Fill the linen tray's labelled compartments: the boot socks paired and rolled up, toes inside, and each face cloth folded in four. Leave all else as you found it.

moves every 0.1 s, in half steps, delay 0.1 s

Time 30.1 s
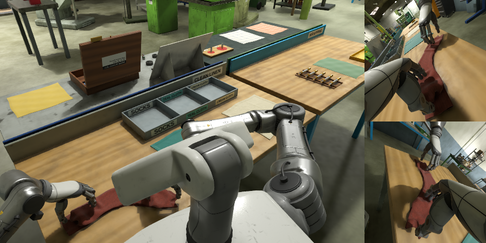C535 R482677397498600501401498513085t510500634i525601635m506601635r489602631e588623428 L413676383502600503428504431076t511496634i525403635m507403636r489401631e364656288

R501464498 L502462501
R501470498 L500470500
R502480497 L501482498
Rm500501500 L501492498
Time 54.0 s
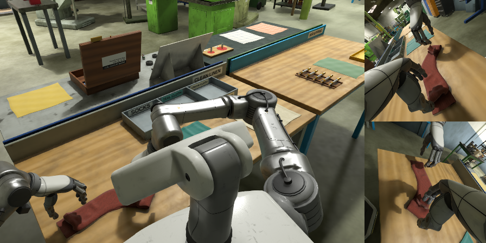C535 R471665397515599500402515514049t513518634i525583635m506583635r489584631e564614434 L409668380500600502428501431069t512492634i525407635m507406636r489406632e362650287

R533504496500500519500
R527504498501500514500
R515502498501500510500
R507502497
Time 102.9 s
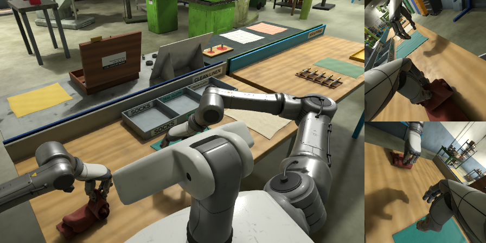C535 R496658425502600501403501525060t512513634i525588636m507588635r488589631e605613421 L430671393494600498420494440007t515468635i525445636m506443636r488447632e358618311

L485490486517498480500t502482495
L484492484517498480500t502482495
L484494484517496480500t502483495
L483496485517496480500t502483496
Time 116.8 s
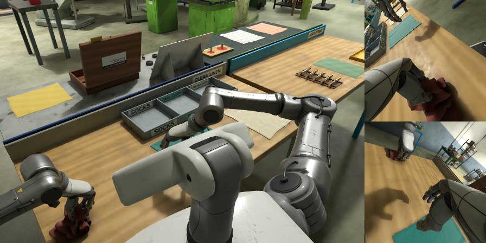C535 R496658425502600501403502525060t512513634i525588636m507588635r488589631e605613421 L416677380481597486427476436012t515473635i526445636m507444637r488446632e356624301

Lt502482496i498508497m499504497
Lt502481495m499506497
Lt502481495i498509496
Lt502482496i497509497
Lt502482496
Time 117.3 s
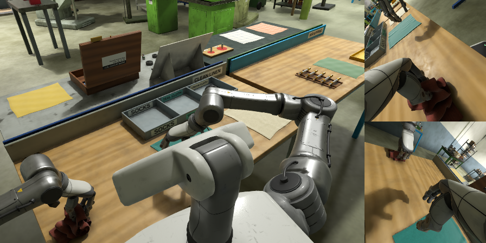C535 R496658425502600501403502525060t512513634i525588636m507588635r488589631e605613421 L416678380481597485427476436010t515470635i526444636m506443636r488447632e356624301

Lt502482496
Lt502481495m500506497
Lt502481495
L501498498501498498500t502481495
L499492497503498495500t502481495
L498484496506500494500t502481495
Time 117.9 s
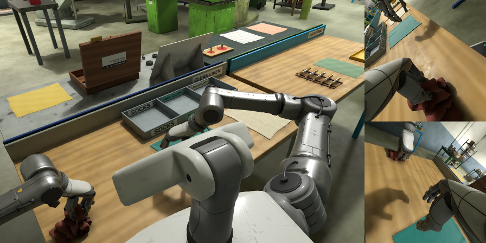C535 R496658425502600501403502525060t512513634i525588636m507588635r488589631e605613421 L416677380482597486427477436010t515470635i525445636m506444636r488447632e356624300

L499478495509500493500t502481495
L499474495510498492500t502481495
L499470495509498489500t502481495
L496468495510500487500t502481495
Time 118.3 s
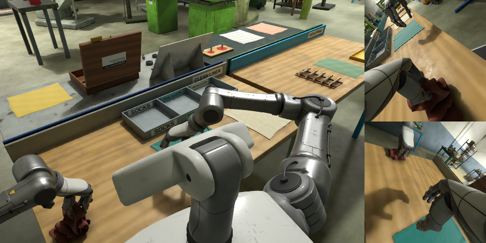C535 R495658425502600501403502525060t512513634i525588636m507588635r488589631e605613421 L416674380487599491426484434010t515470635i525445636m506444636r488447632e355621296

L498464496510500487500t502481495
L499462497513498487500t502481495
L501460498513494487500t502481495
L502458497513492487500t502481495
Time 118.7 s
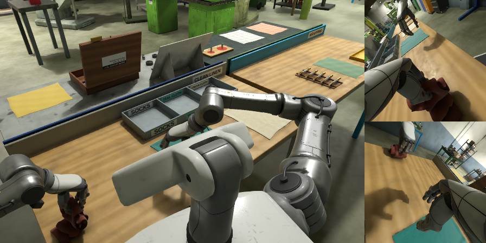C535 R495658425502600501403502525060t512513634i525588636m507588635r488589631e605613421 L416667379496600498426495433010t515470635i525445636m506444636r488447632e355617289

L504458498512492488500t502481495i498510496
L504460500513492489500t502481495
L505462503512492488500t502482495
L504462505512492488500t502482495m500507497
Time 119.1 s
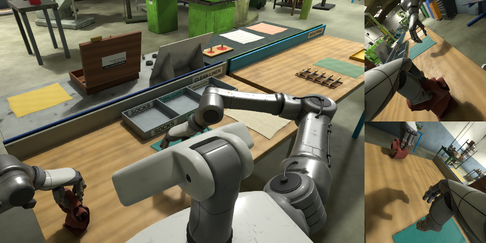C535 R495658424502600501403502525060t512513634i525588636m507588635r488589631e605613421 L416658380504600507430508429010t515470635i525444636m506443636r488447632e355613282

L508464507512492488500t502482495
L509466508511492490500t502482495
L509468505510492492500t502482496
L508472507510494492500t502482496
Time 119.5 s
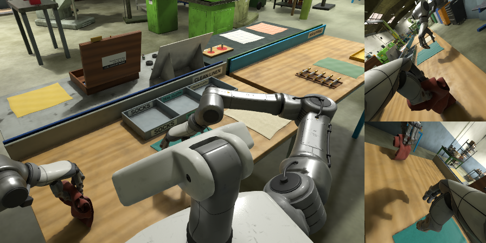C535 R495658425502600501403502525060t512513634i525588636m507588635r488589631e605613421 L418651381511598515435518426009t515469635i525444636m507443637r488447632e355610278

L507476504509494493500t502482496
L507480504506496494500t502482495
L504486500505498496500t502482495
L503494499t502482495
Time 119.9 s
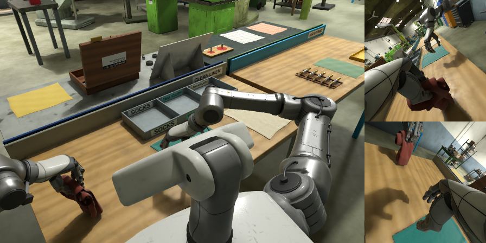C535 R495658424502600501403502525060t512513634i525588636m507588635r488589631e605613421 L419646383515597521439525425009t515469635i525444636m507443637r488447632e356609276

Lt502482495
Lt502482495
Lt502482495
Lt502482495
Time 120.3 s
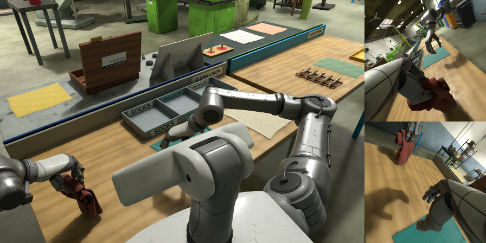C535 R495658425502600501403502525060t512513634i525588636m507588635r488589631e605613421 L419645383516596522439527425009t515469635i525444636m507443637r488447632e356609276

Lt502482495
Lt502482495
Lt502482495
Lt502482495
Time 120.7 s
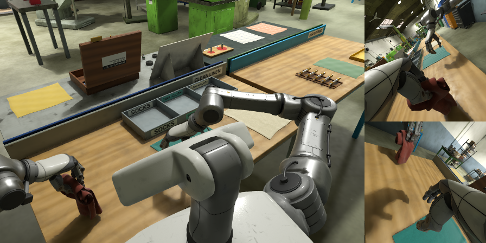C535 R495658425502600501403502525060t512513634i525588636m507588635r488589631e605613421 L419645383516596522439527425009t515469635i525444636m507443637r488447632e356609276

Lt502482495
Lt502482495
Lt502482495
Lt502482495
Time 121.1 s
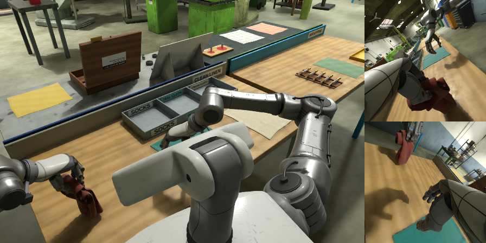C535 R495658425502600501403502525060t512513634i525588636m507588635r488589631e605613421 L419645383516596522439527425009t515469635i525444636m507443637r488447632e356609276

Lt502482495
Lt502482495
Lt502482495
Lt502482496
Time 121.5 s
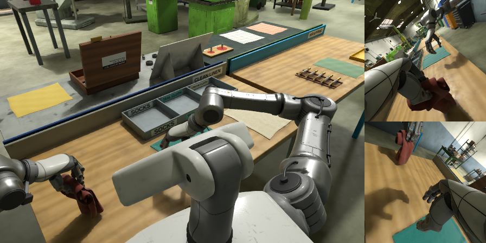C535 R495658425502600501403502525060t512513634i525588636m507588635r488589631e605613421 L419645383516596522439527425009t515469635i525444636m507443637r488447632e356609276

Lt502482496
Lt502482495
Lt502482495
Lt502482495
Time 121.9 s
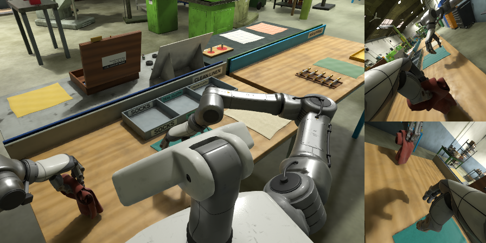C535 R495658425502600501403502525060t512513634i525588636m507588635r488589631e605613421 L419645383516596522439527425009t515469635i525444636m507443637r488447632e356609276

Lt502482495
Lt502482495
Lt502482495
Lt502482495
Lt502482495 B500499500
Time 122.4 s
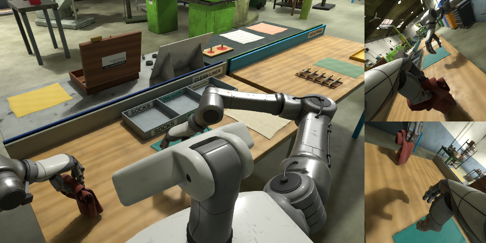C535 R495658425502600501403502525060t512513634i525588636m507588635r488589631e605613421 L419645383516596522439527425009t515469635i525444636m507443637r488447632e356609276

Lt502482495 B501494502
Lt502482495 B503486504
Lt502482495 B504478506
Lt502482495 B505471507
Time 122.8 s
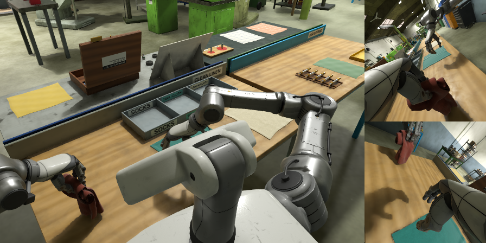C535 R497658426502600501403502524060t512513634i525588636m507588635r488589631e606613423 L421646384516596522440527425009t515469635i525444636m507443637r488447632e358609277

Lt502482495 B506464508
Lt502482495 B508457510
Lt502482495 B509452512
Lt502482495 B510446514
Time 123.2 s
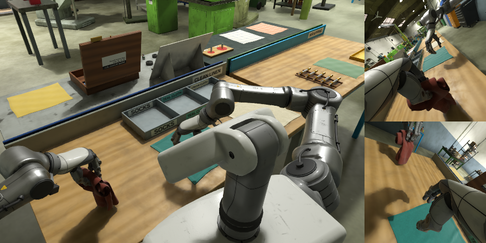C535 R507658435502600501402502521060t512513634i525588636m507588635r488589631e615613434 L432645391515596523442527423009t515469635i525444636m507443637r488447632e370609281

Lt502482495 B511441515
Lt502482495 B512437516
Lt502482495 B512433517
Lt502482495 B513430518
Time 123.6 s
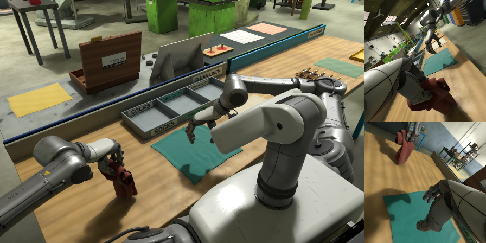C535 R521658449502600501401502517060t512513634i525588636m507588635r488589631e628613452 L448645402514596523445527421009t515469635i525444636m507443637r488447632e390609289

Lt502482495 B513427518
Lt502482495 B514426518
Lt502482495 B514425519
Lt502482495 B514425519
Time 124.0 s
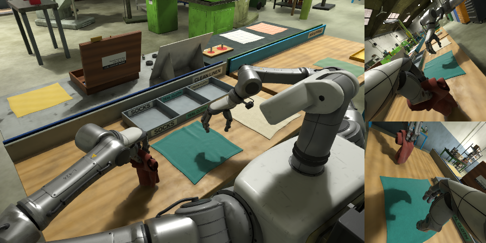C535 R538658467502600501401502512060t512513634i525588636m507588635r488589631e645613475 L467645416513596524450527418009t515469635i525444636m507443637r488447632e415609300

Lt502482495 B514425519
Lt502482495 B514427518
Lt502482495 B513429518
Lt502482495 B513432517
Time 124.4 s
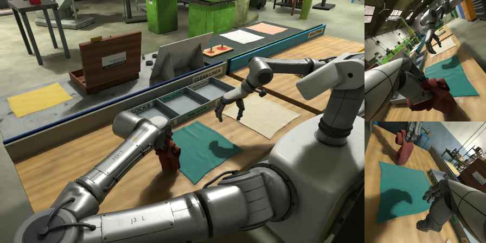C535 R554658487502600501400501507060t512513634i525588636m507588635r488589631e660613501 L486645432511596524454527415009t515469635i525444636m507443637r488447632e440609313

Lt502482495 B512435517
Lt502482495 B511440515
Lt502482495 B510444514
Lt502482495 B509449512
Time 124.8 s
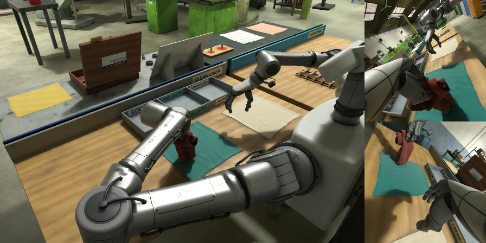C535 R566658504501600501400501502060t512513634i525588636m507588635r488589631e672613523 L501645446510596525458527413009t515469635i525444636m507443637r488447632e462609326

Lt502482495 B508455511
Lt502482495 B507462510
Lt502482495 B506469508
Lt502482495 B504476506
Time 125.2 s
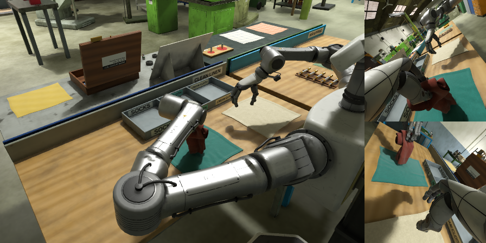C535 R574658516501600501400501499060t512513634i525588636m507588635r488589631e680613539 L511645456509596525461527412009t515469635i525444636m507443637r488447632e476609335

Lt502482495 B503483504
Lt502482495 B502490503
Lt502482495
Lt502482495
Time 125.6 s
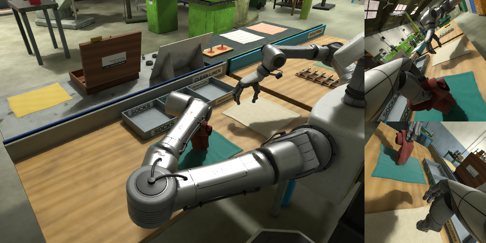C535 R577658520501600501400501498060t512513634i525588636m507588635r488589631e683613546 L515645460509596525462527412009t515469635i525444636m507443637r488447632e482609339

Lt502482495
Lt502482495
Lt502482496
Lt502482496
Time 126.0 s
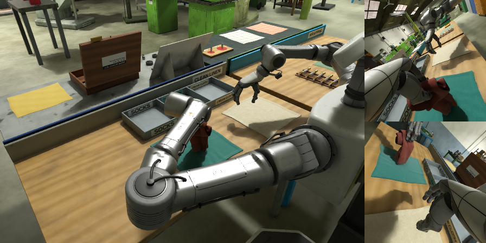C535 R577658520502600501400502498060t512513634i525588636m507588635r488589631e683613546 L514645459509596525462527412009t515469635i525444636m507443637r488447632e482609339

Lt502482495
Lt502482495
Lt502482495
Lt502482495
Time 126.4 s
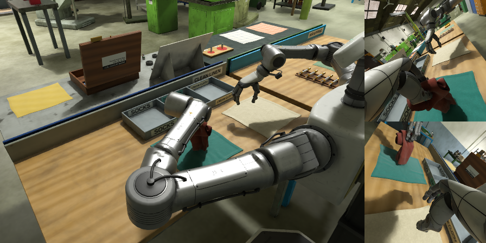C535 R577658520502600501400502498060t512513634i525588636m507588635r488589631e683613546 L514646459509596525462527412009t515469635i525444636m507443637r488447632e482609339

Lt502482495
Lt502482495
Lt502482495
Lt502482495
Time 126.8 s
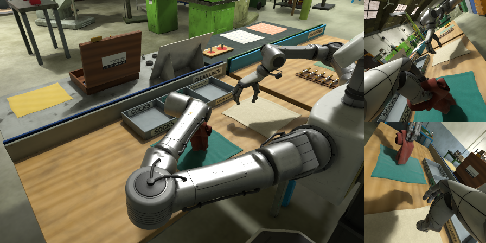C535 R577658520502600501400502498060t512513634i525588636m507588635r488589631e683613546 L514645459509596525462527412009t515469635i525444636m507443637r488447632e482609339

Lt502482495
Lt502482495
Lt502482495
Lt502482495
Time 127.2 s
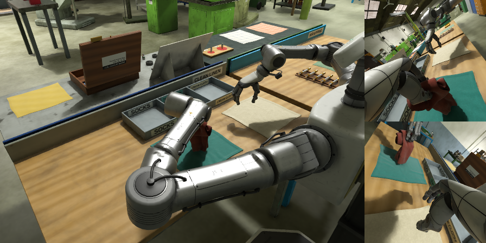C535 R577658520502600501400502498060t512513634i525588636m507588635r488589631e683613546 L514645459509596525462527412009t515469635i525444636m507443637r488447632e482609339

Lt502482495
Lt502482495
Lt502482495
Lt502482495
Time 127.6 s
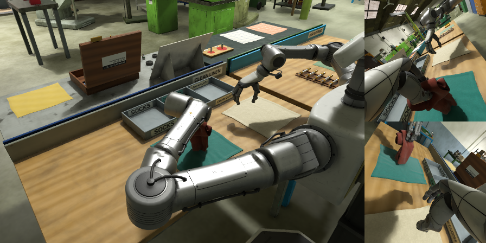C535 R577658520502600501400502498060t512513634i525588636m507588635r488589631e683613546 L514645459509596525462527412009t515469635i525444636m507443637r488447632e482609339

Lt502482495
Lt502482495
Lt502482495
Lt502482495
Lt502482495
L497496503500494500500t502482495
L494492508499490501500t502482495
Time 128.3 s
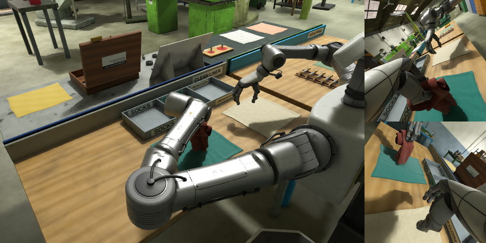C535 R577658520502600501400502498060t512513634i525588636m507588635r488589631e683613546 L514645459509596525462527411009t515469635i525444636m507443637r488447632e482609339

L491490511499486501500t502482495
L488490511499486501500t502482495
L486490511497484500500t502482495
L484490512497482500500t502482495
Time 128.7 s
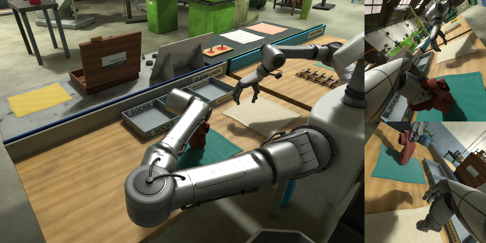C535 R577658520502600501400502498060t512513634i525588636m507588635r488589631e683613546 L512644462506597525470525408009t515469635i525444636m507443637r488447632e481610341

L484490515497480500500t502482495
L484490518499480501500t502482495
L482490519499478501500t502482495
L478490521496478501500t502482495
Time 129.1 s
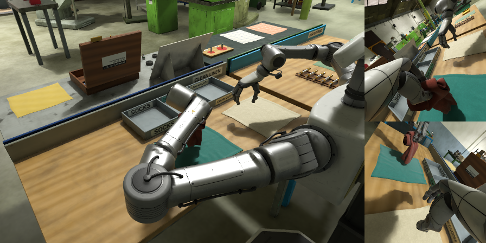C535 R577658520502600501400502498060t512513634i525588636m507588635r488589631e683613546 L508642465503597523484523404009t515469635i525444636m507443637r488447632e480612344

L475490523496476501500t502482495
L475492526496476501500t502482495
L472492526497474503500t502482495
L471492527497474503500t502482495
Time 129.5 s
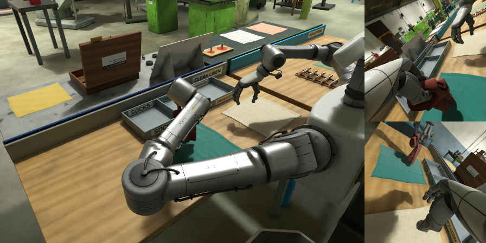C535 R577658520502600501400502498060t512513634i525588636m507588635r488589631e683613546 L502641471499598520500520402009t515470635i525444636m507443637r488447632e478614351

L469494532496474501500t502482495
L468496536494474500500t502482495
L466498537494474500500t502481495
L466502537493472498500t502481495
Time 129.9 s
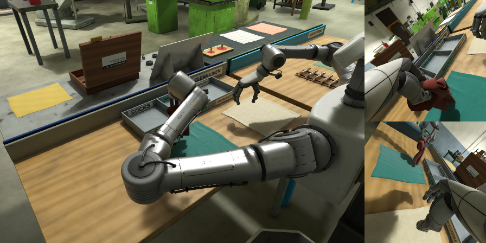C535 R577658520502600501400502498060t512513634i525588636m507588635r488589631e683613546 L495640477496599516518517403009t515470635i525444636m507444637r488447632e476617361

L464502540493472498500t502482495
L461502546493472498500t502482495
L459500547493474498500t502481495
L459502547493474498500t502481495
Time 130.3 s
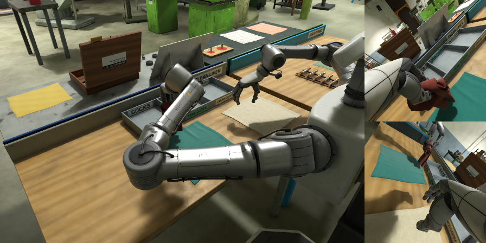C535 R577658520502600501400502498060t512513634i525588636m507588635r488589631e683613546 L487641486496599510537511408009t515470635i525444636m507444637r488447632e475619373

L459502547493472498500t502481495
L459504547493474498500t502482495
L459506550493478498500t502482495
L460510551493484498500t502481495e509496568
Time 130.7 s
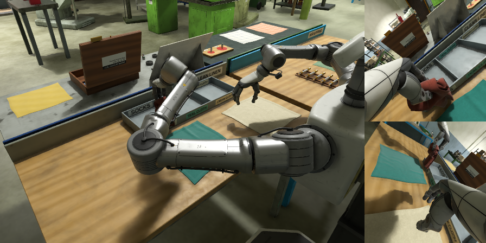C535 R577658520502600501400502498060t512513634i525588636m507588635r488589631e683613546 L478642496497600503553504416009t515470635i525444636m507444637r488447632e475619387

L459518550494488497500t502481495
L458524548494492497500t502481495
L458530546494494497500t502481495
L461530546497494497500t502481495
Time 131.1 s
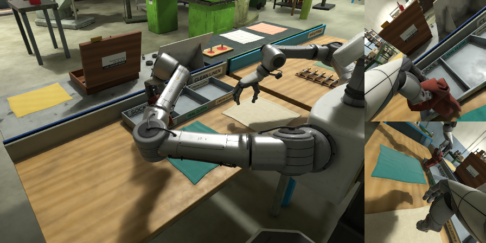C535 R577658520502600501400502498060t512513634i525588636m507588635r488589631e683613546 L470646507500600498560498420009t515470635i525444636m507444637r488447632e477619399

L463530543499494499500t502481495
L466528540t502481495
L468526536500500500500t502481495
L469524535t502481495
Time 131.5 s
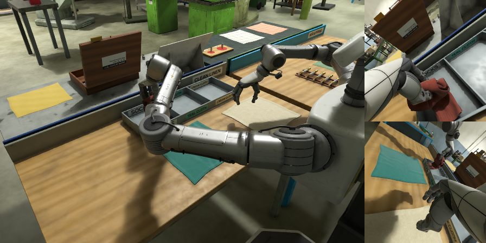C535 R577658520502600501400502498060t512513634i525588636m507588635r488589631e683613546 L462653516502600496562495422009t515470635i525444636m507444637r488447632e480621409

L472524532501500501500t502481495
L475522526t502481495
L478520523t502481495
L482516519t502481495
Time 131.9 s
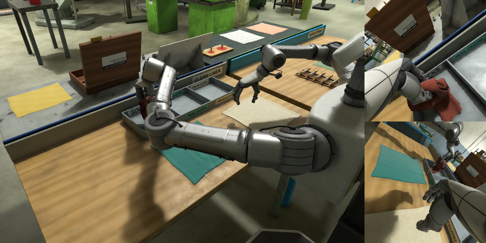C535 R577658520501600501400502498060t512513634i525588636m507588635r488589631e683613546 L456658523502600495562495422009t515470635i525444636m507444637r488447632e483623417

L488510511t502481495
L497502503t502481495
Lt502481495
Lt502481495
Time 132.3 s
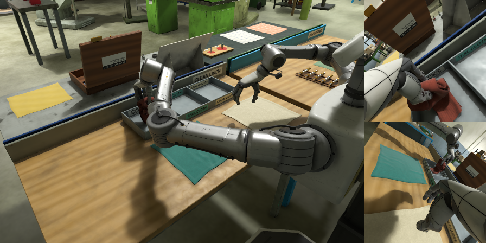C535 R577658520501600501400501498060t512513634i525588636m507588635r488589631e683613546 L454660525502600496562496422009t515470635i525444636m507444637r488447632e485624420

Lt502481495
Lt502481495
L499500499t502481495
L499506501503500503500t502481495
L497510506504500504500t502481495
L496514507505500506500t502481495
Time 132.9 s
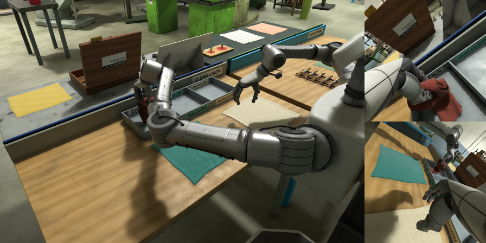C535 R577658520501600501400501498060t512513634i525588636m507588635r488589631e683613546 L454660526501600497562497422009t515470635i525444636m507444637r488447632e485624420

L491516508508500506500t502481495
L491520508510500507500t502481495
L491520508510498507500t502481495e503516500
L494518508510498507500t502481495
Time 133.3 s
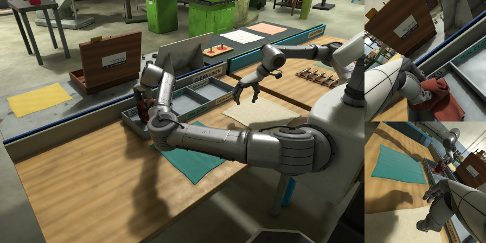C535 R577658520501600501400501498060t512513634i525588636m507588635r488589631e683613546 L452664528497600501562503422009t515470635i525444636m507444637r488447632e486628420

L493514507508500506500t502482495
L494512505507500504500t502482495
L496508504504500504500t502482495
L500504500t502482495
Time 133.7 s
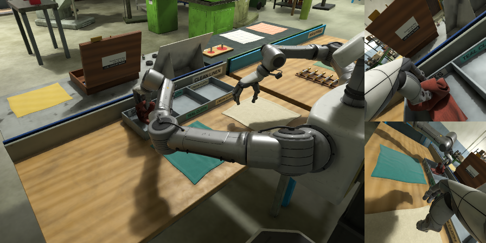C535 R577658520501600501400501498060t512513634i525588636m507588635r488589631e683613546 L450667530493599507562510422009t515470635i525444636m507444637r488447632e486630419

Lt502482495
Lt502482495
Lt502482495
Lt502482495
Lt502482495
Lt502482495
Lt502482495
Lt502482495
Lt502482495
Lt502482495
Lt502482495
Lt502482495
Lt502482495
Lt502482495
Lt502482495
L502498496504500502500t502482495
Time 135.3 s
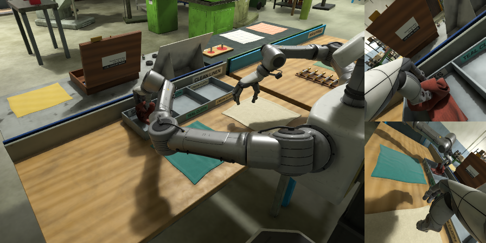C535 R577658520501600501400501498060t512513634i525588636m507588635r488589631e683613546 L450668530491599508562511422009t515470635i525444636m507444637r488447632e486631419

L503498494506500503500t502482495
L506500492507500504500t502482495
L505502490507500507500t502482495
L506504489510498507500t502482495
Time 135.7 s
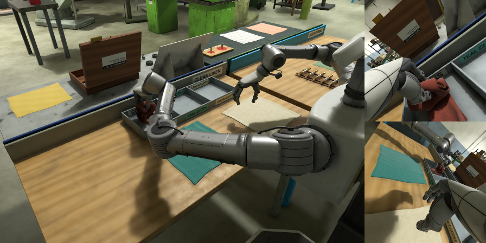C535 R577658520501600501400501498060t512513634i525588636m507588635r488589631e683613546 L451668530489599511561516423009t515469635i525444636m507444637r488447632e485632417

L507504487511500509500t502482495
L510504488511500509500t502482496
L512502486512500510500t502482496
L510504485512500510500t502482496
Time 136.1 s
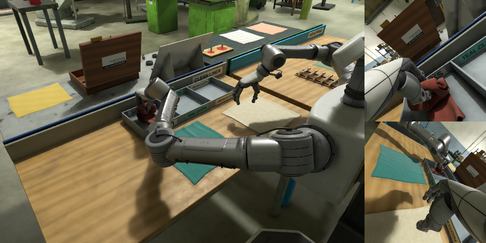C535 R577658520501600501400501498060t512513634i525588636m507588635r488589631e683613546 L452669528483597519560525424009t515469635i525444636m507444637r488447632e484637411

L510504485512500510500t502482495
L513504485512500510500t502482495
L515506483512500510500t502482495
L515508481512500510500t502482495e502528473
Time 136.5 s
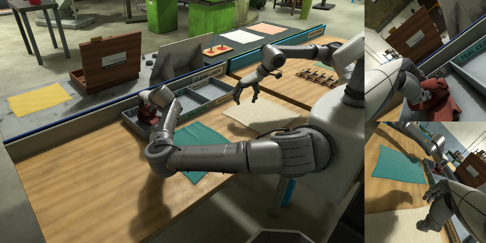C535 R577658520501600501400501498060t512513634i525588636m507588635r488589631e683613546 L454670525475593527558536427009t515469635i525444636m507443637r488447632e483643405

L515508481514500509500t502482496e502528473
L515508481514500509500t502482496
L516510479511500509500t502482496
L516510479510500510500t502482495
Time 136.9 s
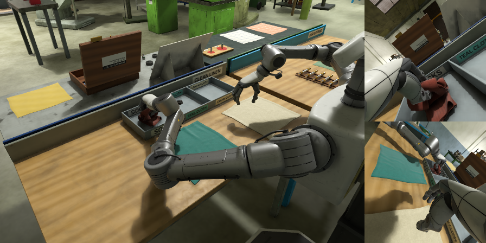C535 R577658520501600501400501498060t512513634i525588636m507588635r488589631e683613546 L457672522469588535555547431009t515469635i525444636m507443637r488447632e484648399

L516512479510500507500t502482495
L515514481508500506500t502482495
L513512482507500504500t502482495
L510506488504500504500t502482495
